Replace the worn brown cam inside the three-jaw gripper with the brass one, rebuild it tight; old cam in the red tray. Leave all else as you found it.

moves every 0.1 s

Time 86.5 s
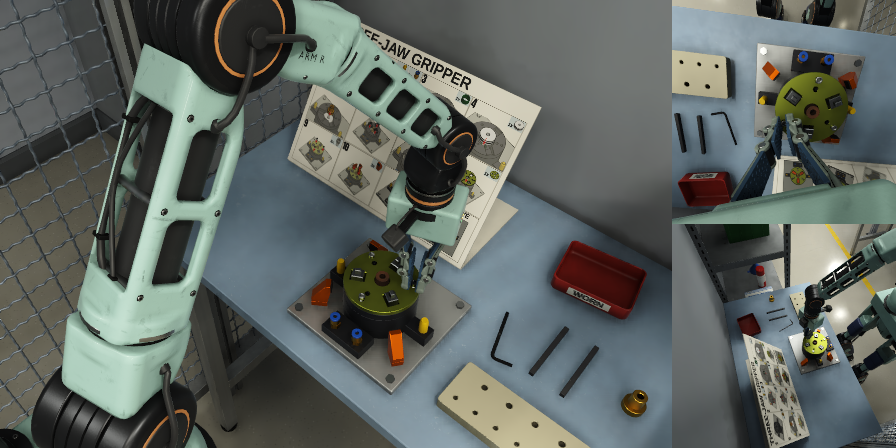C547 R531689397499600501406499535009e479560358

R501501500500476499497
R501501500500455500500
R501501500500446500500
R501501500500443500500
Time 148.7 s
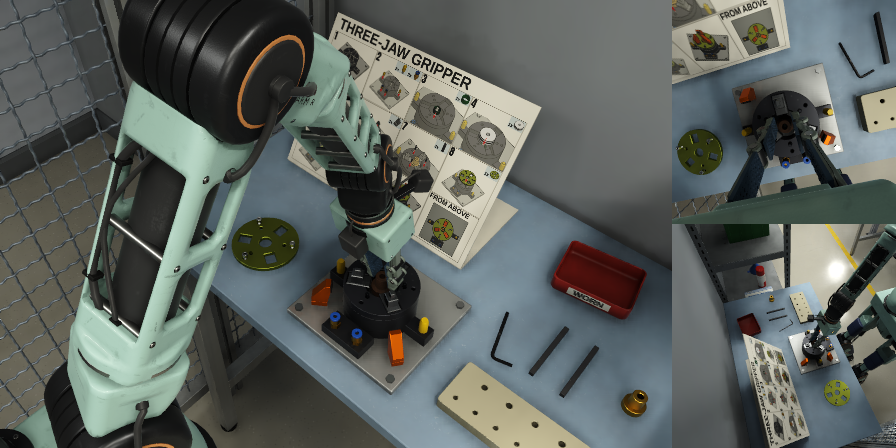C547 R520689401517597519574500433027e483553337

hold
hold
R500500500500500499473
hold
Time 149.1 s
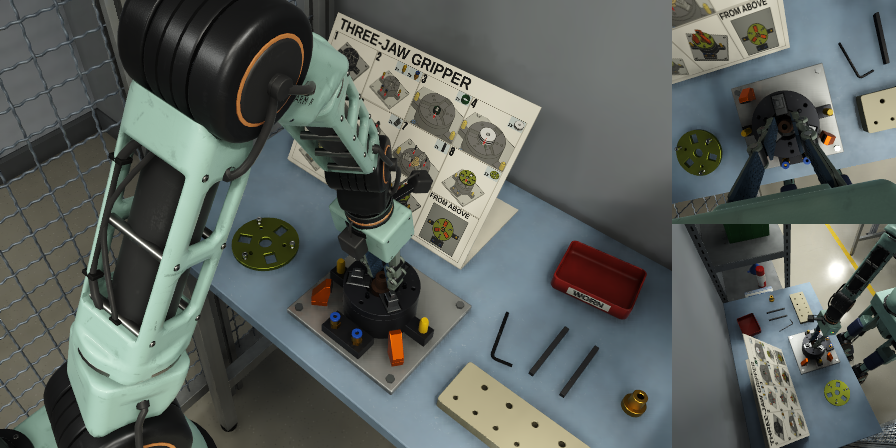C547 R520689401518597519574499433023e483553338

R500500500500500500500
hold
hold
hold
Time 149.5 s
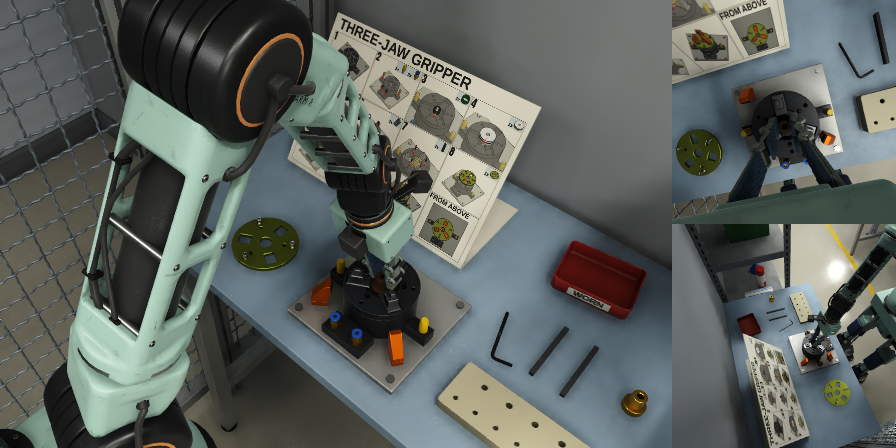C547 R520689401518597519574500433020e483553338

R500498500
R500495500
R500492500
R500489500
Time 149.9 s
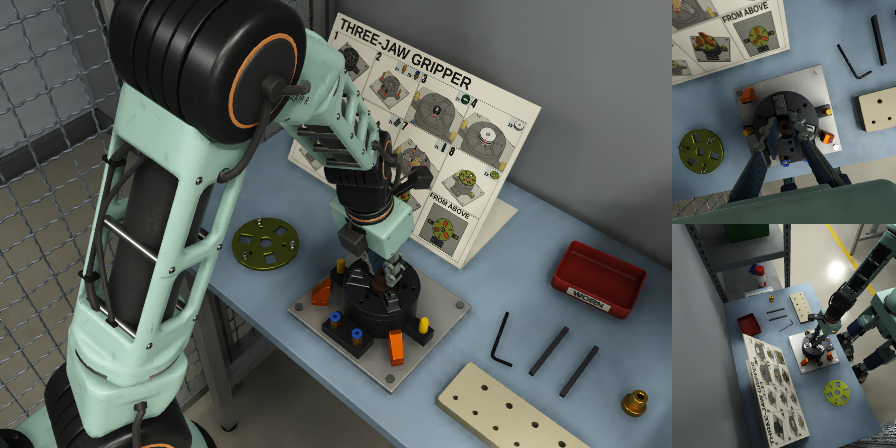C547 R520687401518597519574500433020e482553337

R500486500
R500483500
R500480500
R500478500
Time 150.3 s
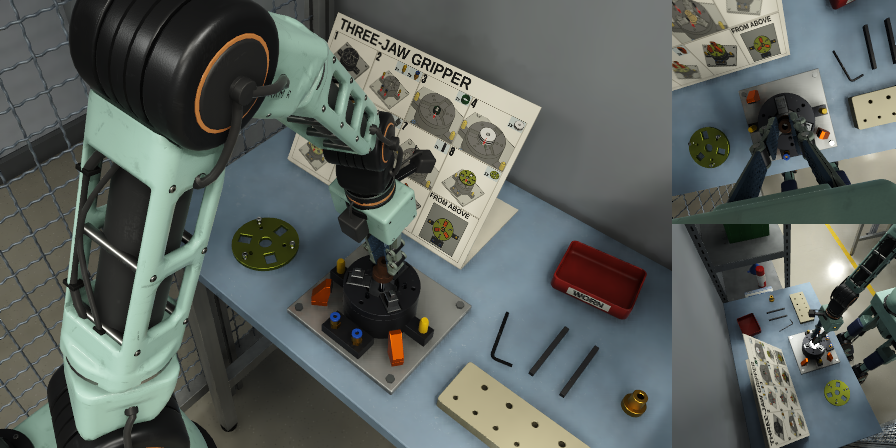C547 R520679401518597519574499433020e478550333

R504479500500501500500
R512481502
R527489505500502500500
R542497507500504500500
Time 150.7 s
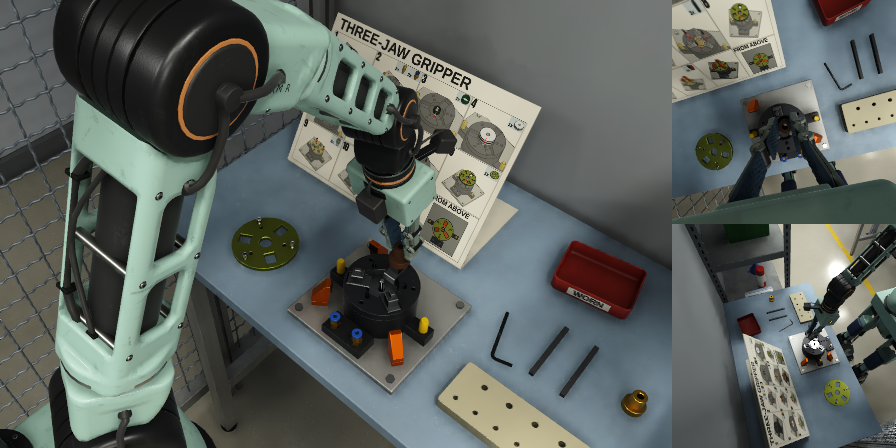C547 R528672402518597518572499431020e477550330

R553501508500505500500
R558502507500505500500
R561502507501505499500
R560503508501506499500e537521508
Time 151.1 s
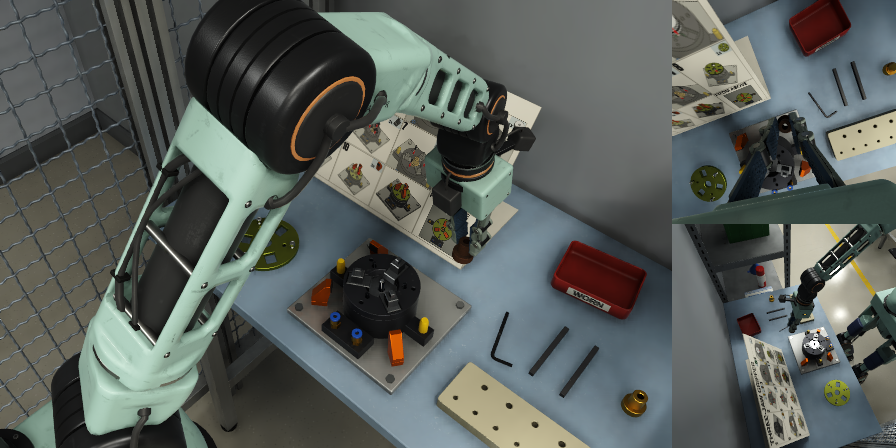C547 R553673405519597517567500425020e492557335

R560501509500506499500
R561500509500505499500
R561501509501505498500
R562501508501505498500
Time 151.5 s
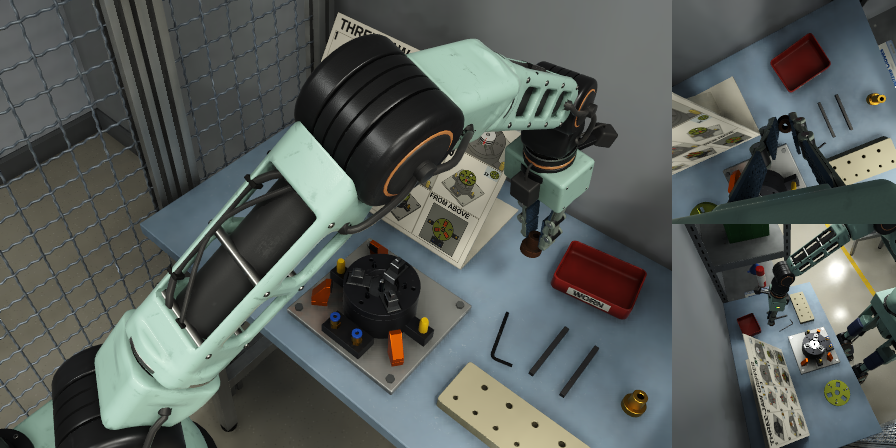C547 R580674409520597515560500420020e508569340

R561502508501505499500
R559505509501505499500
R552514507500505498500
R542523505500504498500
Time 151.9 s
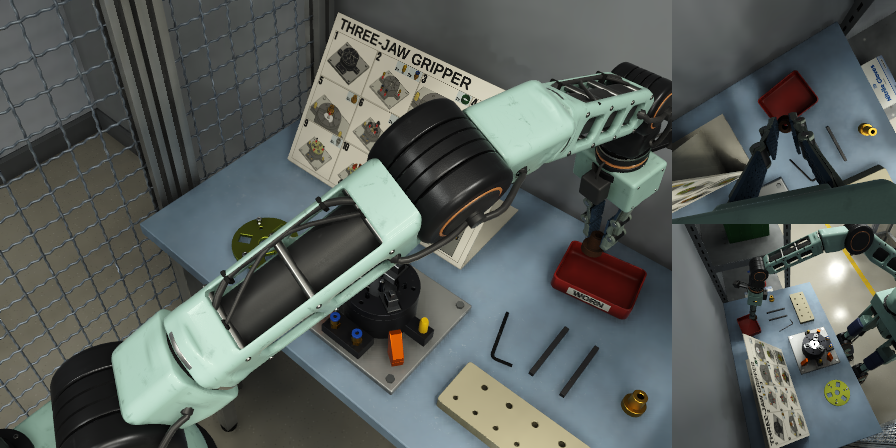C547 R604678412521597513554500416020e522587347

R528530504
R514531503501501498500
R505524502
R500516501
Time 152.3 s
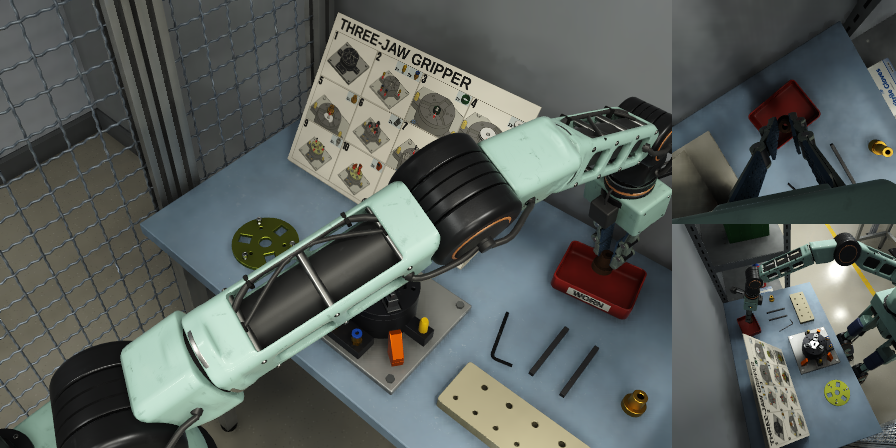C547 R610690412522596514553500415020e527599351

R499507501500500500500
hold
hold
hold
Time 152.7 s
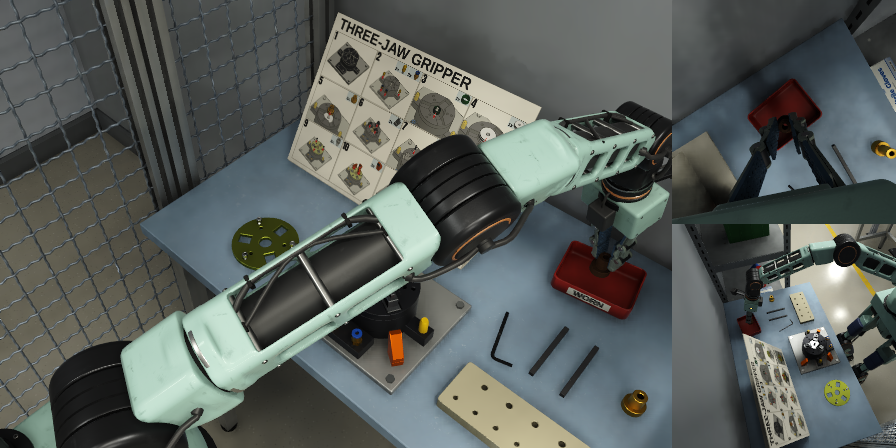C547 R610692413522597513553500415020e527600351

R500509500
R500518501
R500522501
R501519501
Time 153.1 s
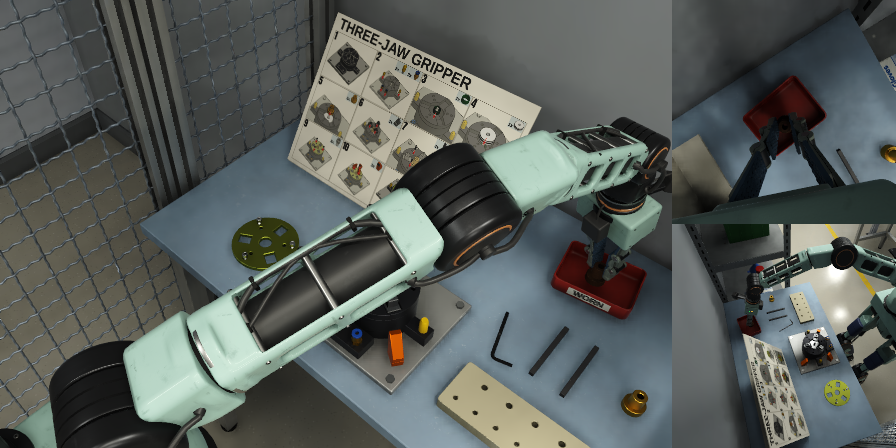C547 R610699413522597513553500415020e528603352

R500513500
R500507500
R500504500
R500504500
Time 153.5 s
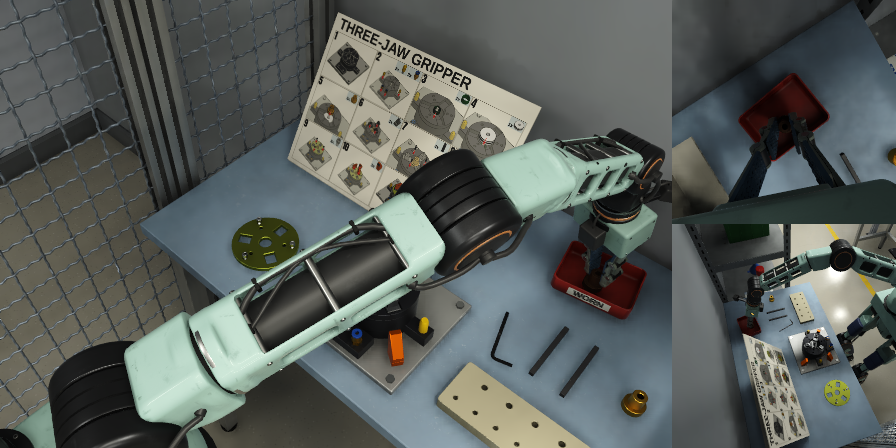C547 R610703413522597513553500415020e529605352

hold
R500501500
hold
hold
R500501500
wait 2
R500502500500500500520
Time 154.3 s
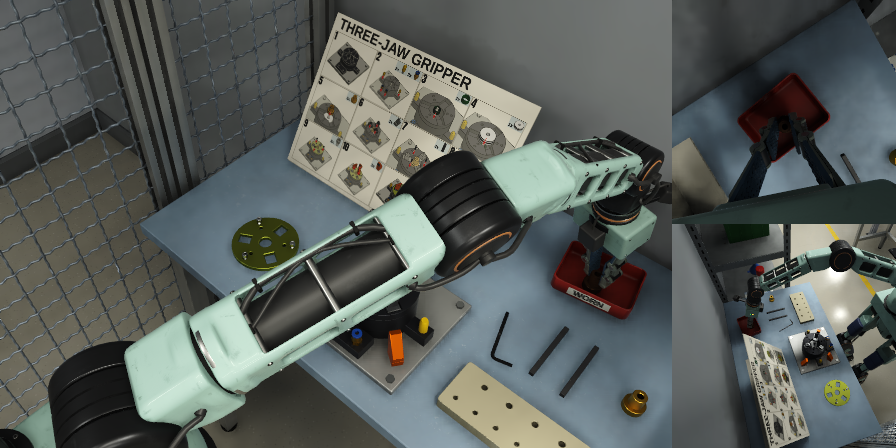C547 R610703413522597513553499415020e529606352

hold
hold
hold
hold
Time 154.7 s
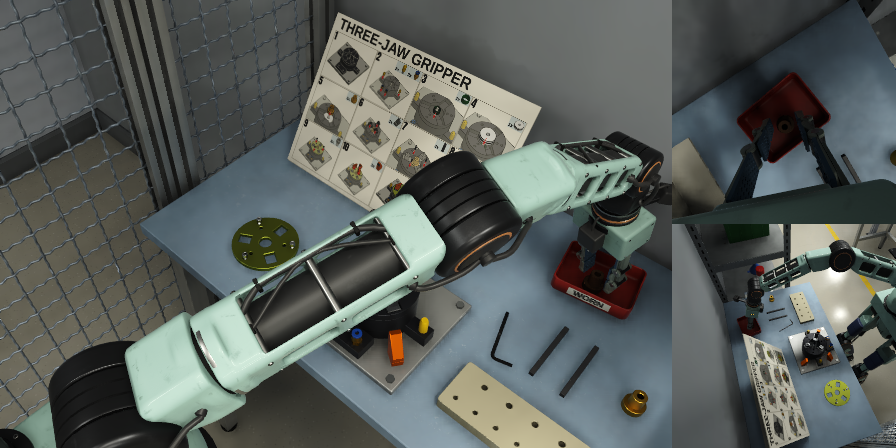C547 R610704413522597513553499415040e529606352

hold
R500494500
R500483500
R501468499
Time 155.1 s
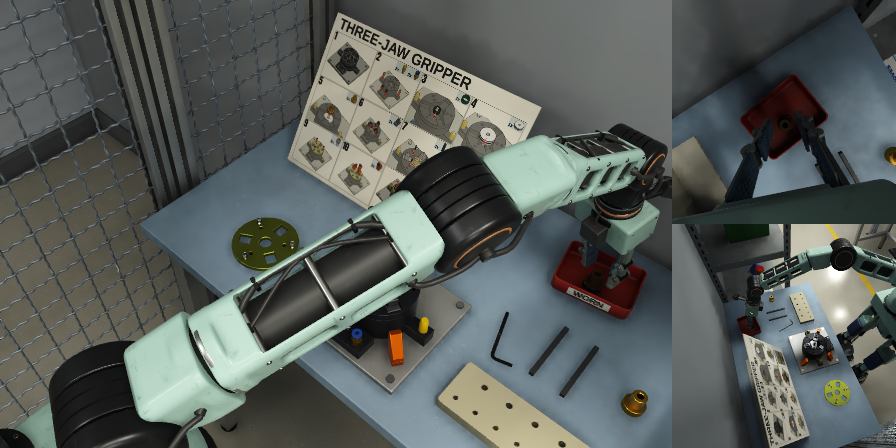C547 R610699413522597513553500415040e529604352

R502454498e496483493
R502449493499500501500
R502454483499500503500
R502466470498500504504
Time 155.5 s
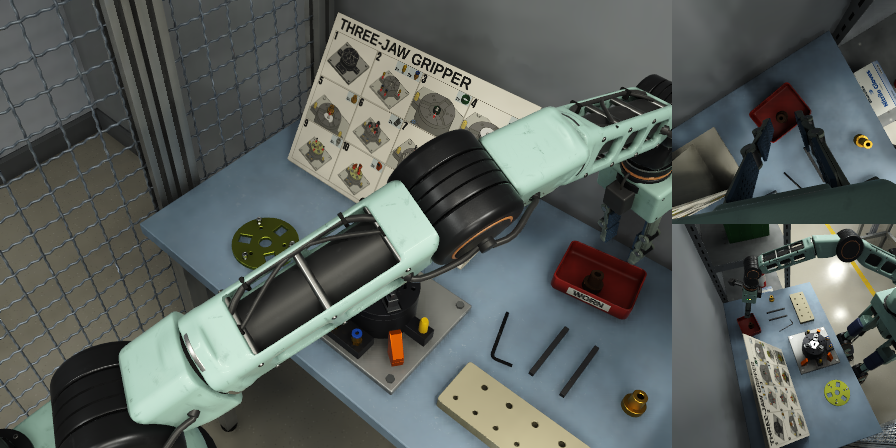C547 R611678408520597513553500415040e527597348

R501481455497500506500
R501493446496500507500
R501501442495500507500
R500506440495500508500
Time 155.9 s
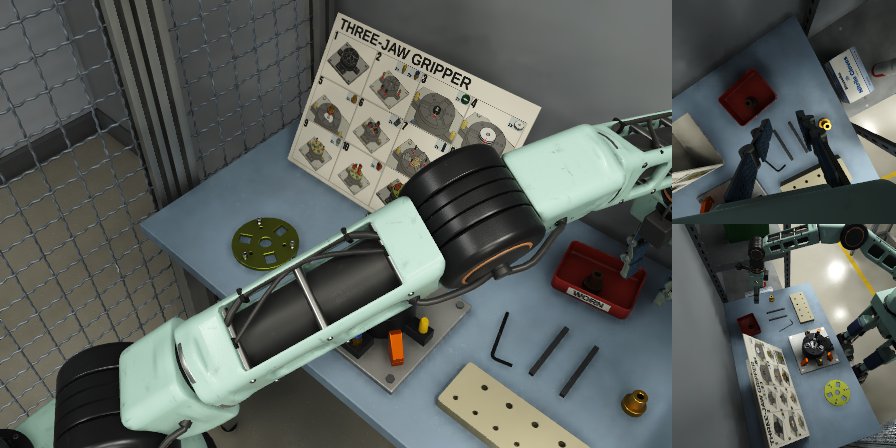C547 R611676384511599506553500415044e528591338

R500508438495500508500
R500513444495500507500
R501520454496500506500
R501527470497500504500
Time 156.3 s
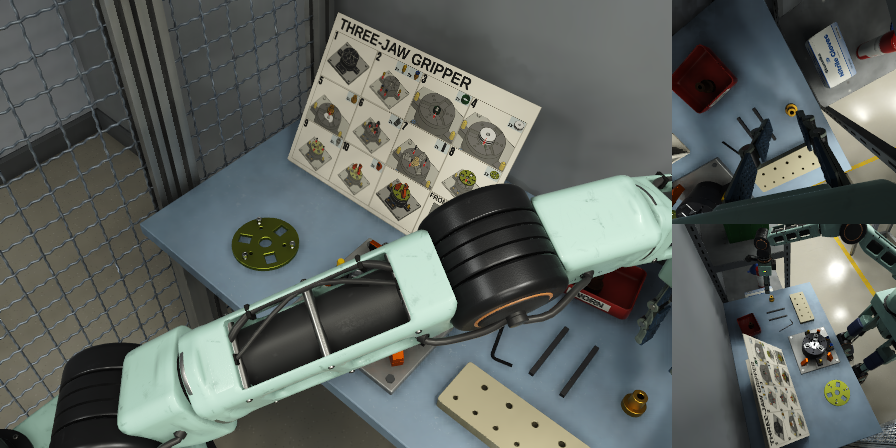C547 R611683362501600501553500415045e531593329

R501534483
R500531494
R499523499
R500512500
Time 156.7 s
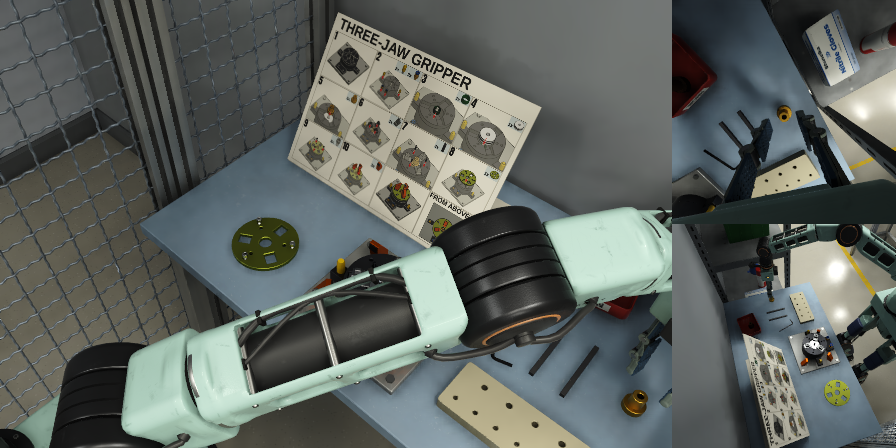C547 R611694359500600500553500415045e533597327

hold
R500501500
hold
hold
R500506501
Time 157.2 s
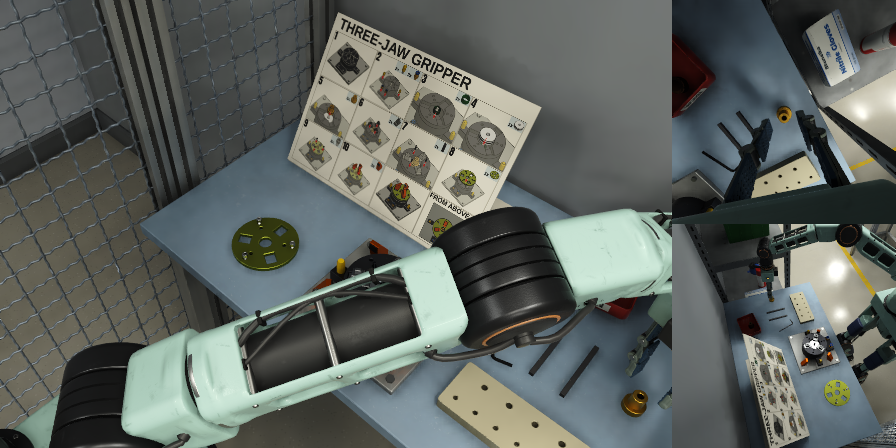C547 R611695359501600500553500415045e533598327

R500512501e505508498
R500515500
R501513500
R500511500
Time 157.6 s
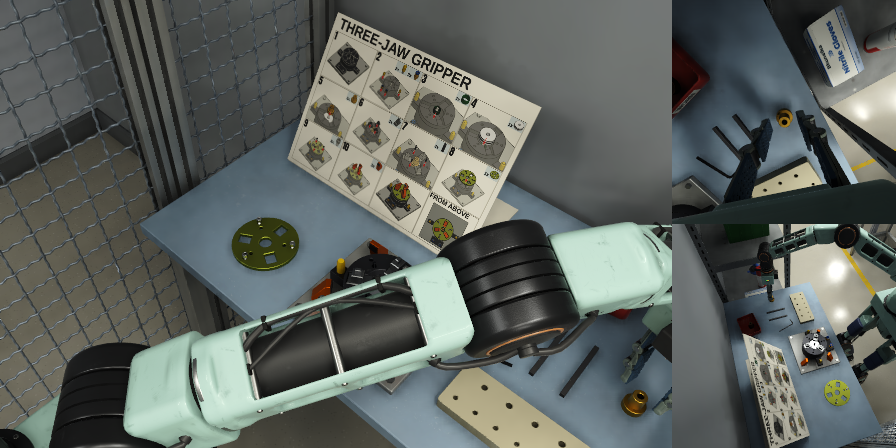C547 R611700359500600500553500415044e535601327

R500508500
R500505499
R500503500
R501503500
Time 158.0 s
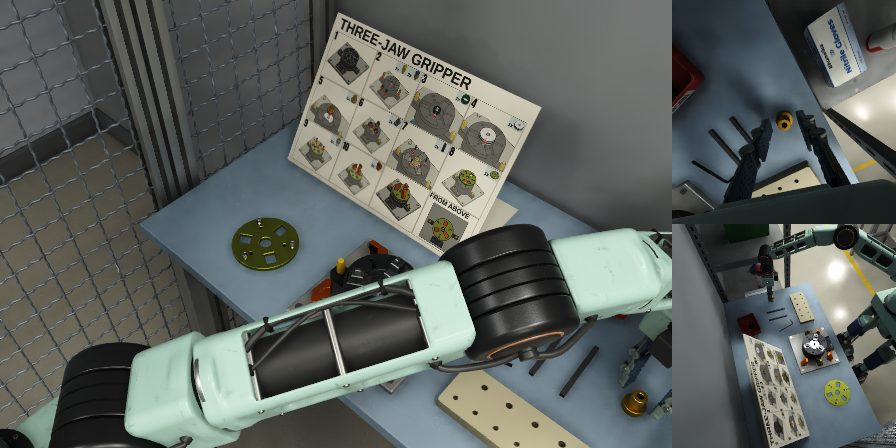C547 R611703359500600500553500415045e535602327

hold
R500501500
R500501500500500501460
R500500500500500501460
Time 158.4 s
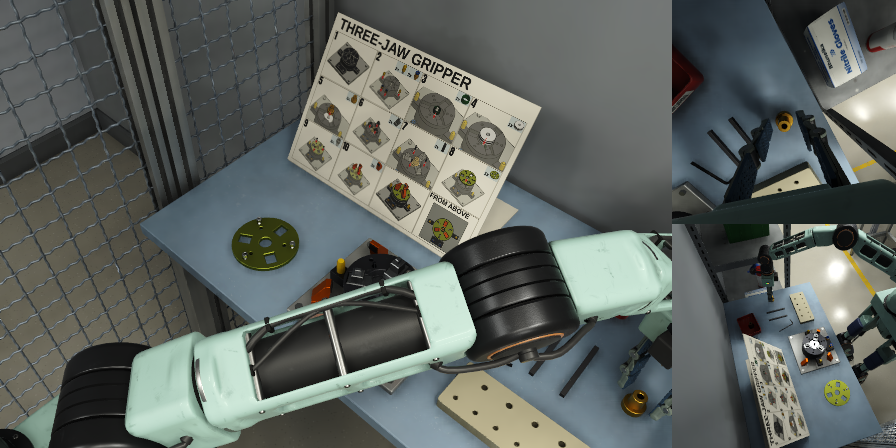C547 R612704359500600500553500415044e536603327

R500500501500500500460
R499500500500500500464
hold
hold
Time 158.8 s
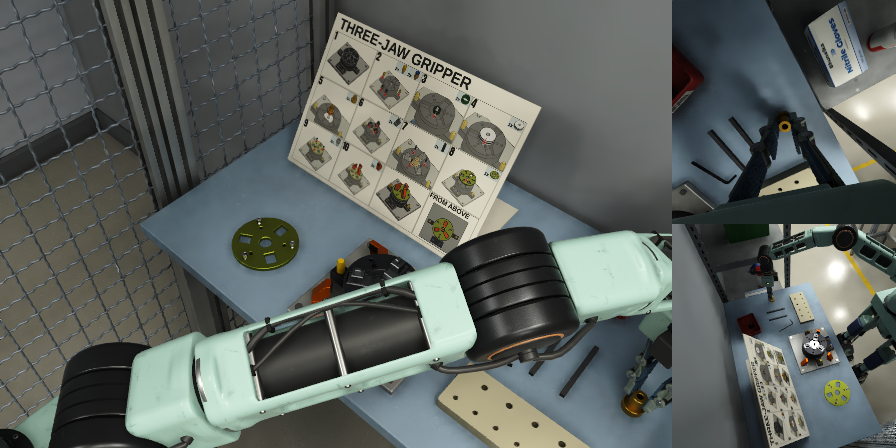C547 R611704359500600500553500415020e536603327

R500500500
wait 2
R500489500
R500476500
R499458501
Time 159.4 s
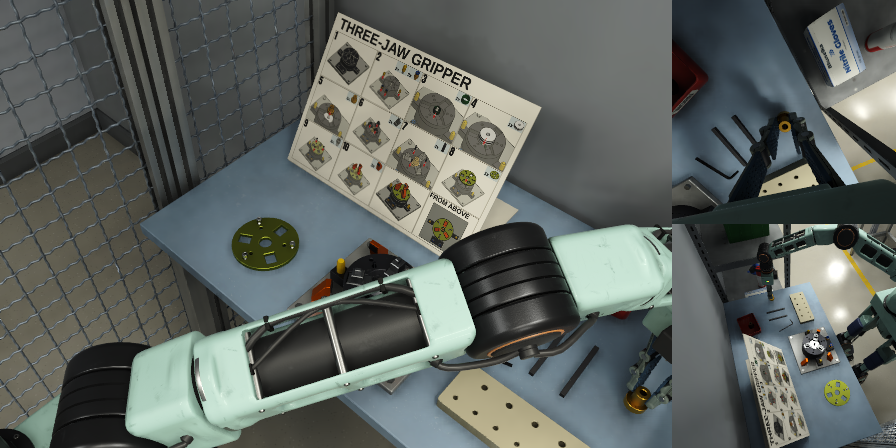C547 R611699359500600500553500415020e535601327

R497446502
R492447503500500500500
R486455506500499500500
R473470512500498500500
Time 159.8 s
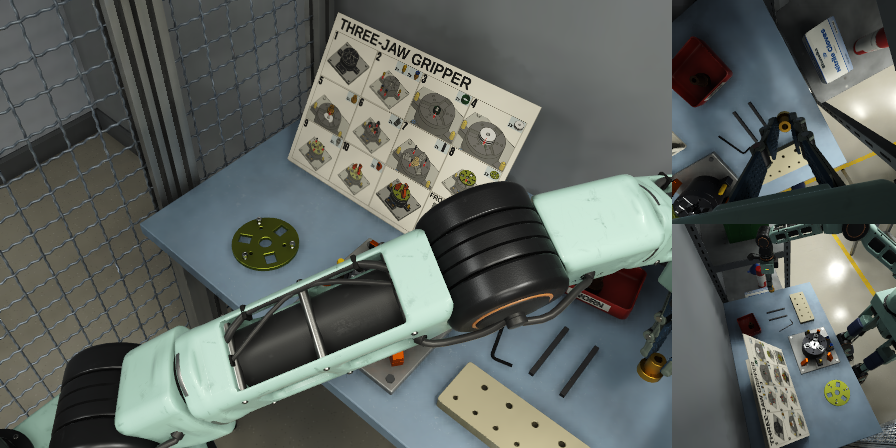C547 R608677361501600500554500416020e529589327

R459482519500497501500
R449492523500495501500
R445496526500495501500e472467500
R444498526500495501500e473472501
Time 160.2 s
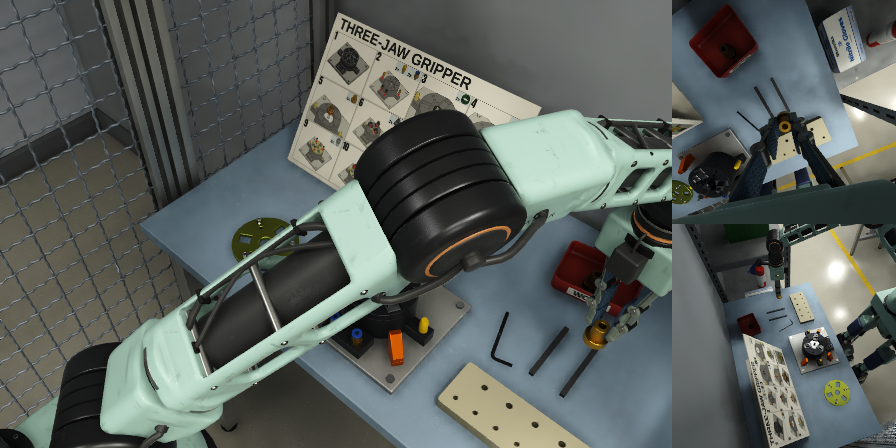C547 R591673369501600500558500419020e517573327

R444499526500495501500e473476504
R444500526500495501500e473479506
R444499526500495501500e475481507
R443499526500495501500e475483507
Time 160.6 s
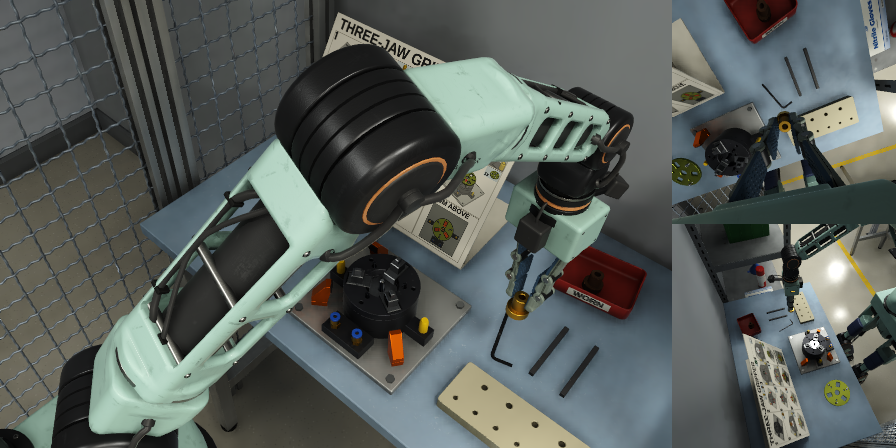C547 R563673382501600500565500424020e504563329

R442499526500495501500e475485507
R443499525500495501500e476487508
R444500526500495501500e478489508
R447500524500496500500e481492508
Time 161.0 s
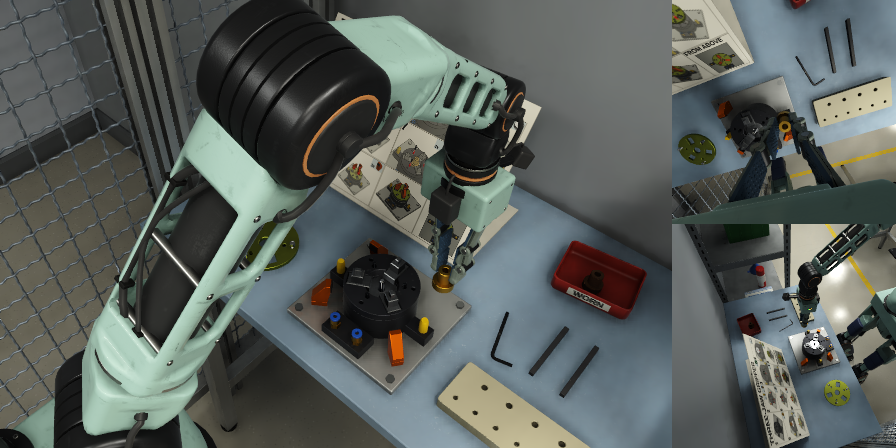C547 R538673393500600500570500429020e493557332

R453499522500496500500
R463501517500497501500
R473505512500498501500
R486512507
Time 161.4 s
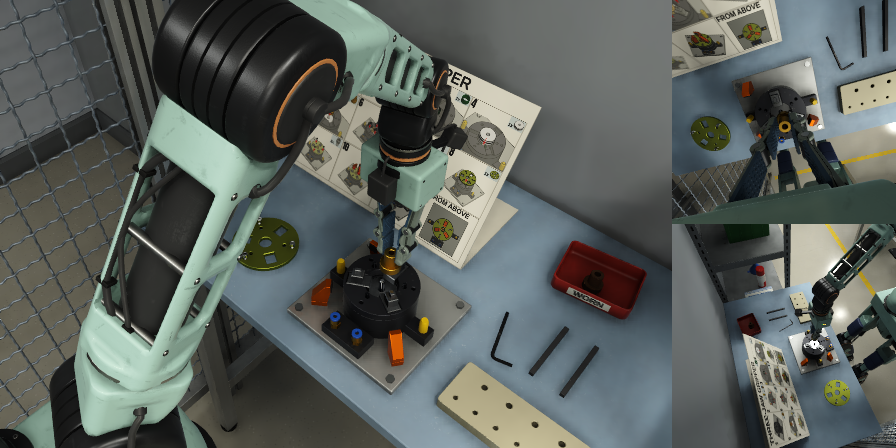C547 R522674401501600500573499432020e488555335

R494515504500499501500
R499515500
R501513500
R500507500
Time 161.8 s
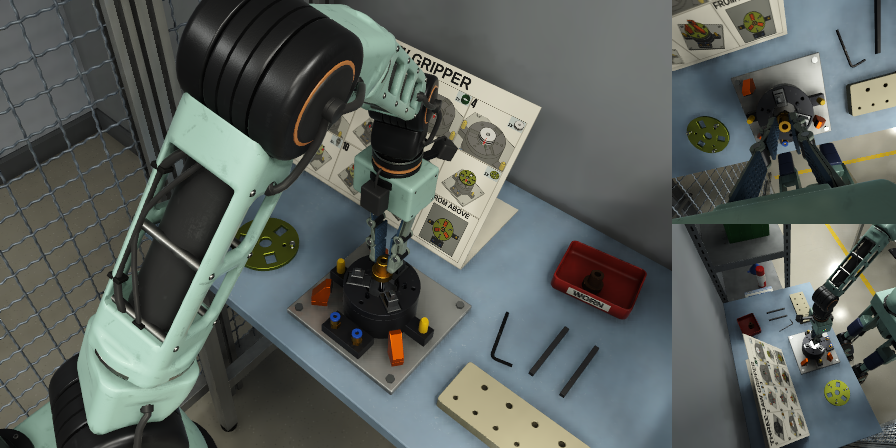C547 R520680401500600499574500433020e491557338

R500502500
hold
hold
hold
R500501500
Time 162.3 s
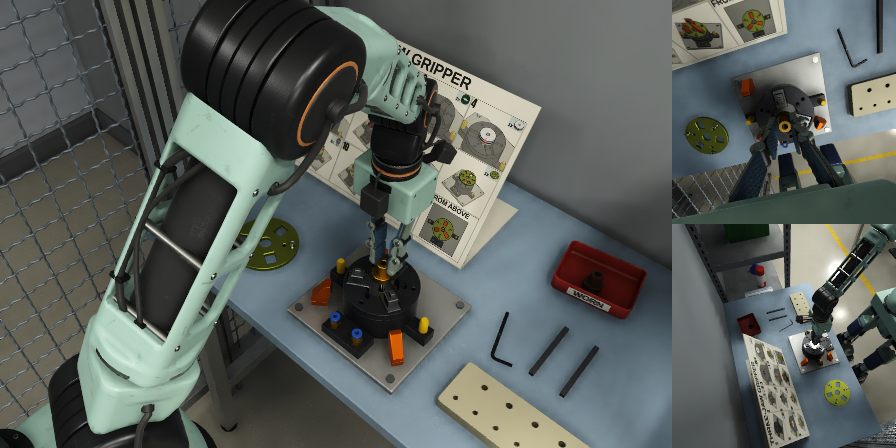C547 R520681401500600500574500433020e491557338

R501503500
R501504500
R500503499
R500503499
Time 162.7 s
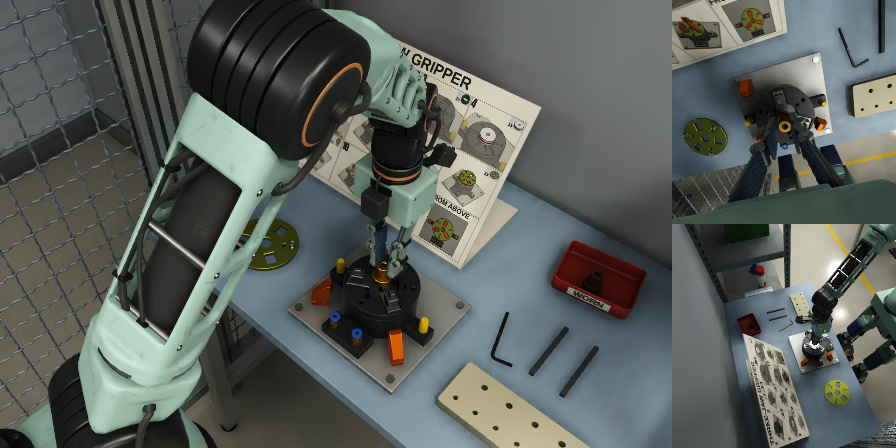C547 R520682401500600500574500433020e492558339

R500504500
R500504500
R500504500
R500504500
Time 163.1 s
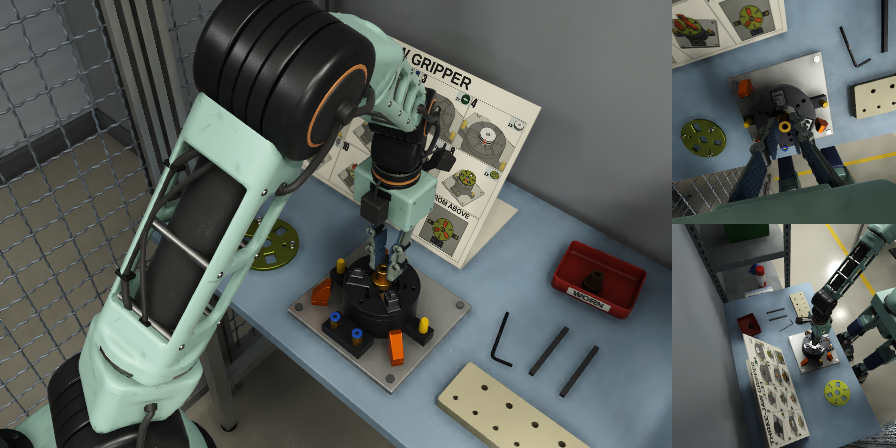C547 R520684401500600500574500433020e493558339

R500504500
R500503500
R500503499
R500504499
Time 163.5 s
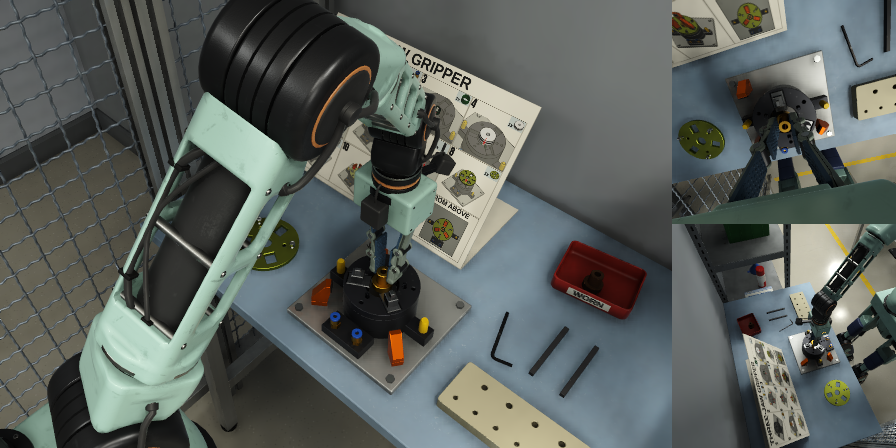C547 R521686401500600500574500433020e493559340

R500504500
R500503500
R500503500
R499504500
